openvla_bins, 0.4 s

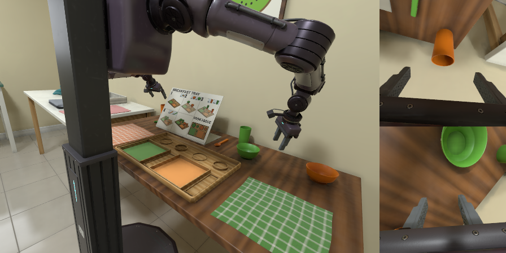R 396 72 808, -7 79 60, -3 -61 80, 52. L -239 -233 1405, 24 57 79, -89 -19 41, 110. Base. Camera 415, 7 -95 -31

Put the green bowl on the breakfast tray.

81 111 115 130 129 128 127 128 128 128 128 128 128 255 128 128 128
